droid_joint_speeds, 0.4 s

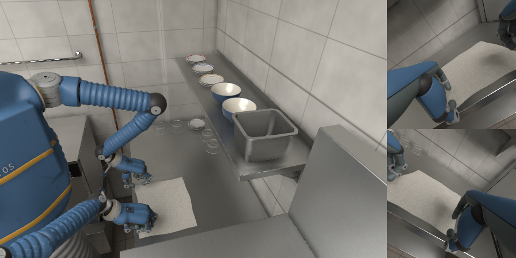R joints 65 -8 60 87 18 54 -93, 430 296 893, 4 4 -100, 72 70 5, 21, tips 29 42 176, 31 108 178, 11 70 120, -18 65 107. L joints 76 41 3 131 -2 91 6, 227 503 888, 3 3 -100, -71 -70 -5, 22, tips 29 -42 176, 31 -108 178, 10 -70 119, -18 -65 107. Torso joints 564. Camera 1019 -175 2003, -42 70 -58, 86 52 0

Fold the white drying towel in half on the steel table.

[-0.08, -0.03, -0.06, -0.12, -0.09, -0.08, 0.03, 0.86, 0.000, 0.000, 0.000, 0.000, 0.000, 0.000, 0.000, 0.000, 0.000, 0.000, 0.000, 0.000, -0.15, -0.05, 0.10, -0.13, 0.04, -0.02, 0.02, 0.86, 0.000, 0.000, 0.000, 0.000, 0.000, 0.000, 0.000, 0.000, 0.000, 0.000, 0.000, 0.000, 0.000]
